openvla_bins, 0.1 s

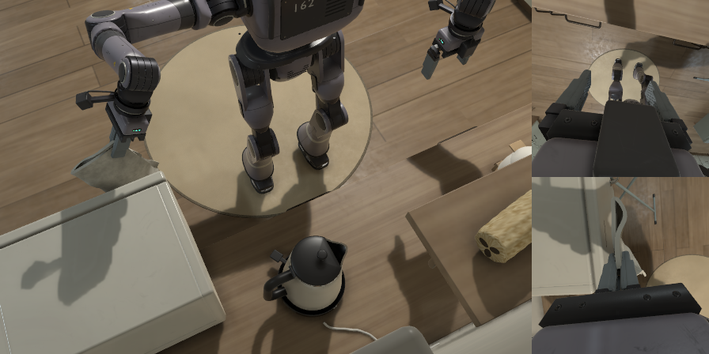R -318 -60 1036, -40 63 66, -48 -76 43, 9. L 439 -275 1190, 2 44 90, -91 39 -17, 94. Camera 2121, -2 -44 -90

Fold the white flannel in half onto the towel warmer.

110 135 125 130 129 129 16 128 128 128 128 128 128 255
